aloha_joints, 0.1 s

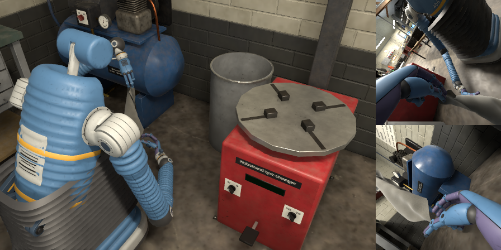R joints 35 12 -38 78 141 -41 -28, 627 136 246, -24 93 27, 97 25 0, 41, tips 15 13 144, 24 69 142, 6 69 142, -9 32 71. L joints 74 45 -35 114 108 -97 -67, 657 203 600, 6 -16 -99, 57 81 -9, 0, tips 9 -38 143, 21 -46 142, 5 -50 143, -9 -36 58. Torso joints 30. Camera -512 -952 1584, 66 43 -62, 54 -84 -1
[1.295, 0.790, -0.608, 1.982, 1.881, -1.695, -1.162, 0.00, 0.009, -0.038, 0.143, 0.021, -0.046, 0.142, 0.005, -0.050, 0.143, -0.009, -0.036, 0.058, 0.608, 0.207, -0.661, 1.367, 2.465, -0.717, -0.490, 0.36, 0.015, 0.013, 0.144, 0.024, 0.069, 0.142, 0.006, 0.069, 0.142, -0.009, 0.032, 0.071, 0.030]

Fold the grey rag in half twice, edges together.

[1.295, 0.789, -0.608, 1.982, 1.881, -1.695, -1.163, 0.00, 0.019, -0.081, 0.132, 0.018, -0.029, 0.132, 0.005, -0.028, 0.130, -0.009, -0.036, 0.058, 0.615, 0.216, -0.704, 1.402, 2.507, -0.658, -0.512, 0.36, 0.015, 0.013, 0.144, 0.024, 0.070, 0.142, 0.006, 0.070, 0.142, -0.009, 0.032, 0.071, 0.030]
